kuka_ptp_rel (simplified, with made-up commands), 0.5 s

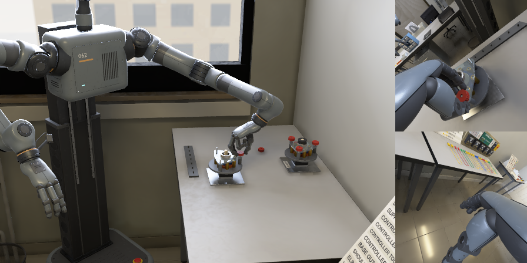R joints -10 116 -38 124 6 -14 103, 443 -406 157, 0 0 -100, 100 0 0, 96, tips 17 -13 122, 29 106 123, 6 107 125, -18 107 121. L joints 45 47 -34 58 94 -104 -114, 558 345 114, 1 0 -100, 60 80 0, 23, tips 16 -28 123, 25 -68 125, 6 -67 125, -14 -43 57. Torso joints 740. Base. Camera 1541 -895 883, -64 65 -40, 71 71 1

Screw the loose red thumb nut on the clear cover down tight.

R: PTP_REL {A1 -0.26, A2 -0.28, A3 0.27, A4 -0.23, A5 0.34, A6 0.07, A7 -0.47}
L: PTP_REL {A1 -21.94, A2 11.09, A3 11.88, A4 27.15, A5 -0.39, A6 31.92, A7 50.63}
L: GRIP(33.5)
L: SET_thumb({thumb_x 0.9, thumb_y 4.6, thumb_z -0.1})
L: SET_index({index_x 0.1, index_y -4.0, index_z -0.1})
L: SET_middle({middle_x 0.0, middle_y -3.3, middle_z 0.0})
L: SET_ring({ring_x 0.0, ring_y 2.1, ring_z 6.8})
